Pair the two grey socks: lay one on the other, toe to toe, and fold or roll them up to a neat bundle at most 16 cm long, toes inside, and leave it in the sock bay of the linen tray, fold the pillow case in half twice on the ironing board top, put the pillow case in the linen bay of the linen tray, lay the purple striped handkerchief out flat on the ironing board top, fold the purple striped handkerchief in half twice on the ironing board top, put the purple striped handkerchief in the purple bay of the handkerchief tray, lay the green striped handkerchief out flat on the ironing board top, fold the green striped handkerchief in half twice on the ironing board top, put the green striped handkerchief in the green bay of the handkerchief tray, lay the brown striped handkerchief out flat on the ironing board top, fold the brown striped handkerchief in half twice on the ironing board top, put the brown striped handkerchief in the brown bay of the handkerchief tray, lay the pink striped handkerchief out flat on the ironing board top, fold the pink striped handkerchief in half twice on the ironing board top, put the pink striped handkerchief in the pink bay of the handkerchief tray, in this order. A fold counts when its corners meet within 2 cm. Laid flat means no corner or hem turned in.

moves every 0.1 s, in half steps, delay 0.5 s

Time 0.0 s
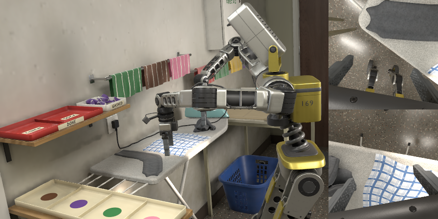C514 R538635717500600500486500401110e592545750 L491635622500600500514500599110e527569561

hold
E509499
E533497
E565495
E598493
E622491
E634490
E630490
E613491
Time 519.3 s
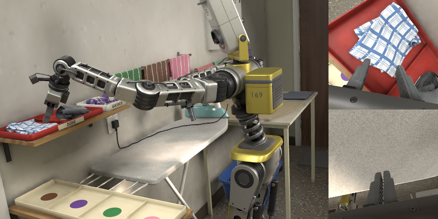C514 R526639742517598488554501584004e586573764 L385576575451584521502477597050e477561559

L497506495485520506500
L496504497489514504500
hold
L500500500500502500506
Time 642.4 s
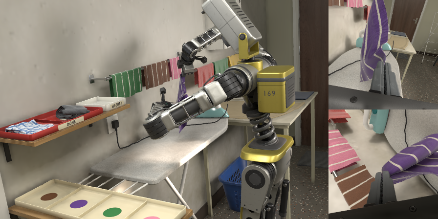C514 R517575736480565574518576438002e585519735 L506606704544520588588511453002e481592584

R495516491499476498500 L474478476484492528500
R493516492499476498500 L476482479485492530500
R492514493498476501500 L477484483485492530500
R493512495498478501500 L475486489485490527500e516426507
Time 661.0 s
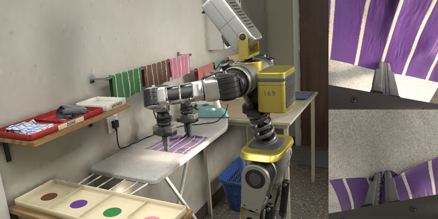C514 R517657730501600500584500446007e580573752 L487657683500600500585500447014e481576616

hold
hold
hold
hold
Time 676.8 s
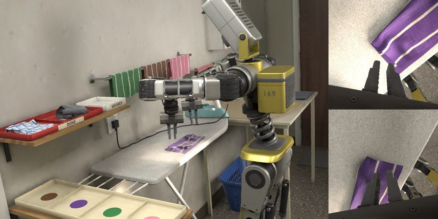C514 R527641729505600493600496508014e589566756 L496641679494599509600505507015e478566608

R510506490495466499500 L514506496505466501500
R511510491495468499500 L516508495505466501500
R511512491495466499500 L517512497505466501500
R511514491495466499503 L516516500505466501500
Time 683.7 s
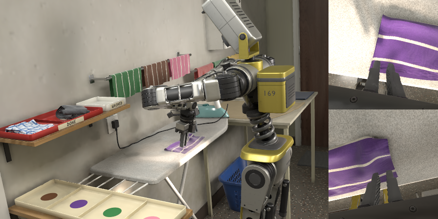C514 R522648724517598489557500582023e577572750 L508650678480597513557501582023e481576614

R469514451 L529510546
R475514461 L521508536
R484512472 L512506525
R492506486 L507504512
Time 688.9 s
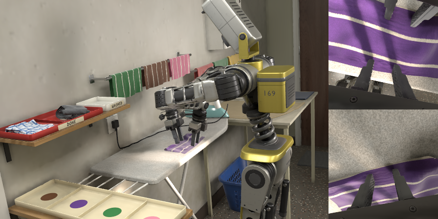C514 R504657710517598489553500585036e559579736 L522657696479597513551500586036e492582634

R500506500499500498495 L498504501498498501495
hold
R502506499499500498494 L497504499500500500494
hold
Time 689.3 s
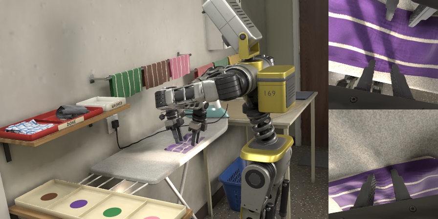C514 R504657710517598489553500585030e560579737 L522657696479597513551500586030e492582634

R501506502500500500494 L499506498500500500495
hold
R503506501500500500496 L497506499498500501495
hold
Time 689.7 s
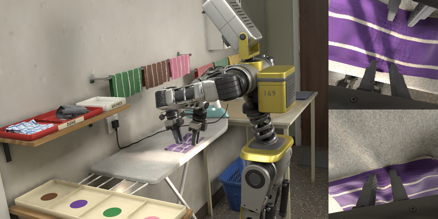C514 R504657710517598489553500585020e559580736 L522657696478597512550500586019e492583634

R500506500499500498496 L499506498499500498497
hold
R500506500500500500495
hold
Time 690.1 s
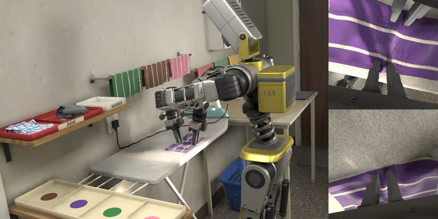C514 R504657710517598489553500585011e560580737 L522657696478597513551500586010e492583634

hold
hold
hold
hold
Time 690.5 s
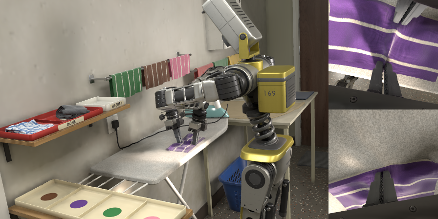C514 R504657710517598489553500585000e559580736 L522657696479597513551500586005e492583634

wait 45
L497506499
hold
hold
R500502500 L499502498
R500494500 L498496497
R500486500 L499490498
R502480499502500499514 L498484501498500501500
R502478499 L500482500
R500476500500500500519 L500480500
R502474499 L502480499
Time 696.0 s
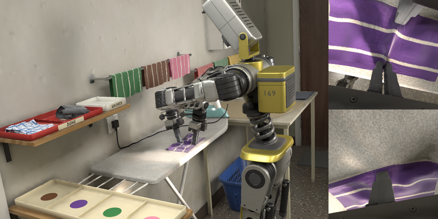C514 R504657710517598489553500585000e560579737 L522657696479597512551500586005e492582634

R503476498500500500512 L504480500
R503484498 L504484500
R502492499 L502490499
hold
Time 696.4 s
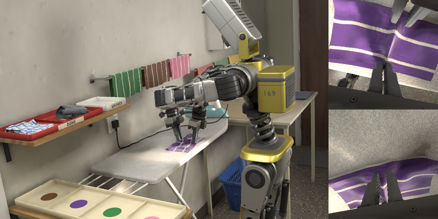C514 R504652710518598489553499585028e560577738 L522653696479597512551501586005e492580634

hold
L500500500
hold
R500502500500500500494
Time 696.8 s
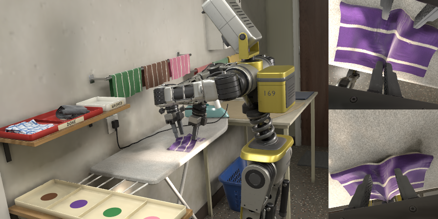C514 R505648710517598489553500585044e561575739 L523649696479597512551501586005e491579634

R500506500
R502510499
R502512499
R500512500
R497512499
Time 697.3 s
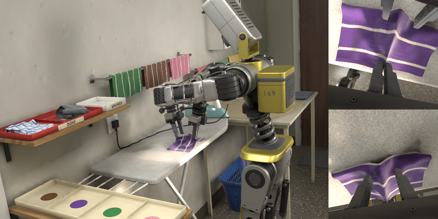C514 R505648710518598489553500585038e561575739 L523649696479597511551501586005e491579634

R499512498
R502512499
R500512500
R500512500
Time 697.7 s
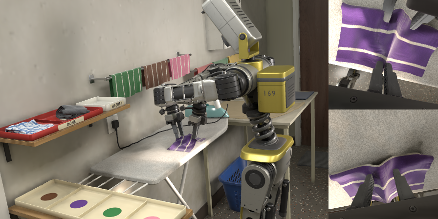C514 R505650709518598489553500585038e561576738 L523649696479597512551501586005e491579634

R500510500
R500510500
R499512498
R499512498
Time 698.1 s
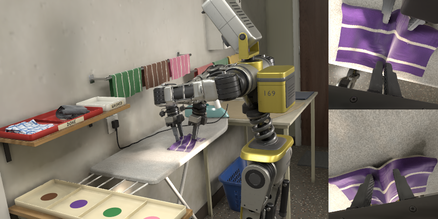C514 R505653709518598489553500585038e560578738 L523649696479597512551501586005e491579634

R500510500
R500508500
R500506500
R500506500e497496499
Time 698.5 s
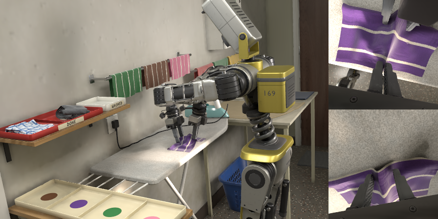C514 R505655709518598489553500585038e560579737 L523649696479597512551501586005e491579634

R500498500
hold
hold
hold
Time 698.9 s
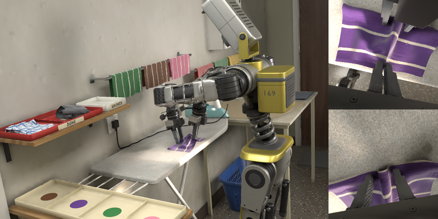C514 R505657709518598489553500585037e560580737 L523649696479597512551501586005e491579634

hold
hold
R500498500
R500500500
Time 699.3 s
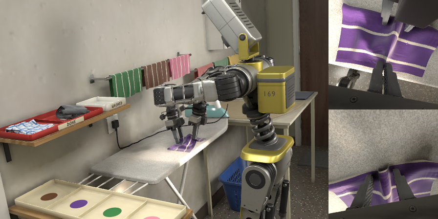C514 R505657709518598489553500585038e560579737 L523649696479597512551501586005e491579634

R500504500
R502506499
R502506499499500498492
hold
R502508499500500500500
hold
R503506501500500500494
hold
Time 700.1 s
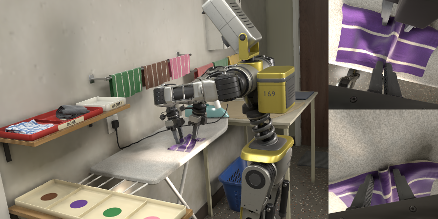C514 R505657709517598489553500585037e560580737 L523649696479597512551501586005e491579634

hold
hold
R502506499499500498493
hold
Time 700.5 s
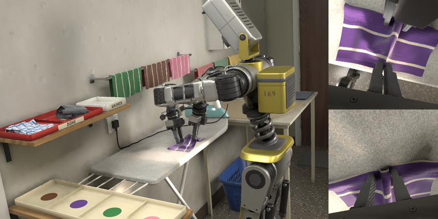C514 R505657709517598489553500584024e560580737 L523649696479597512551501586005e491579634

R500506500
hold
R502506499500500500494
hold
R502506499500500500493
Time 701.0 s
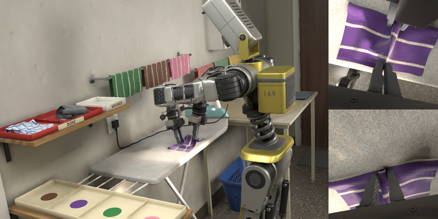C514 R505657709518598489554500584018e560580737 L523649696479597512551501586005e491579634

hold
R502506499500500500494
R502506499500500500494
R501506497499500498494
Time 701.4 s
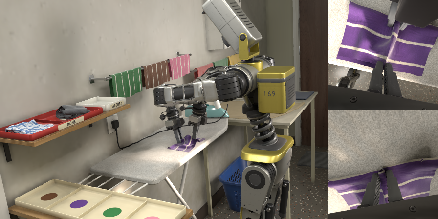C514 R505657709518598489554500584014e560580737 L523649696479597512551501586005e491579634

hold
hold
hold
hold
hold
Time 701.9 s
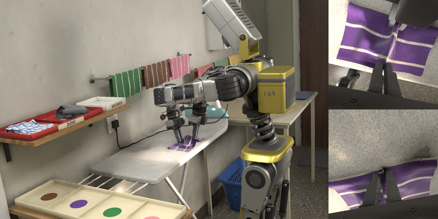C514 R505657709517598489554500584011e560580737 L523649696479597512551501586005e491579634

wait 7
R502494499498500501500 L500496500
R502480499498502501500 L500492500500502500500
R501462502 L500488500502504499500
R503450501500506500500 L501484497502506499500
R504446500500514500500 L501478495500514500500
R508450498500520500500e514468517 L504472491500520500500
R511456496498522501500 L503462485500522500500e486472483
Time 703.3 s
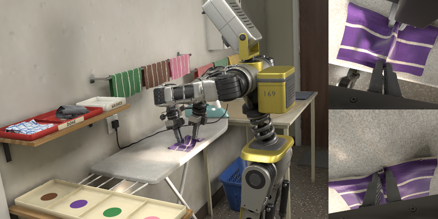C514 R505656709517598489554500584011e560579738 L523648696479597512551501586005e491578634

R515460494499524498500 L500454479500524500500
R517462493499526498500 L500458479500526500500
R518470492500526500500 L499466478500526500500
R519474489500526500500 L500468477499526498500
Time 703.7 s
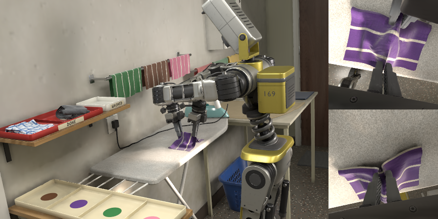C514 R506645709516598487560500580011e563573741 L523644695480597514558500582005e489576632

R522478485501524497500 L506474474501526497500
R524478482500524496500 L508478470501524497495
R525478476500526496500 L509478467501524497500
R527480475502526496500 L512480465501526497500
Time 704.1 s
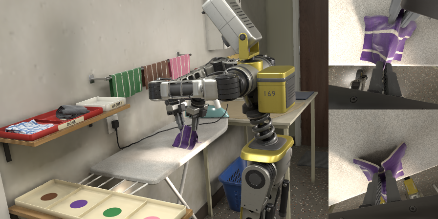C514 R509636708513598484574501567011e567567745 L523635690483597518572500569005e485569626

R529480474502524496500 L515484462501526497500
R532484468501524497500 L517486461501526497500e489486465
R534490467501524497500 L515488462501524497500
R528494472501520497500e507490505 L512492468499518498500
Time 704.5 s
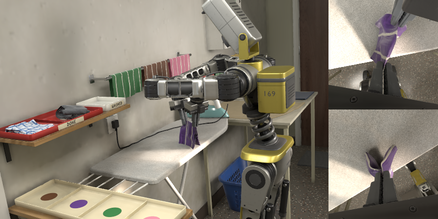C514 R514631704512598482586499551003e571565747 L524629684489597521584498554003e482567619

R519496480501514497500 L509496479499512498500
R511502491 L507502489499508498500
R503502498
hold
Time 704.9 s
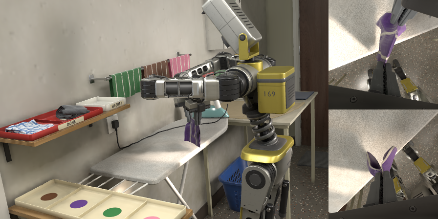C514 R521628697510598481594497534003e574563749 L528626676495597524593496536003e479564611

hold
R500500500 L499500498
hold
hold
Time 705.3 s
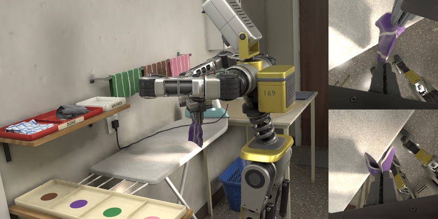C514 R525627694510598481597495525003e575562749 L529625672498597524596495528003e479563609

L500500500
hold
hold
hold
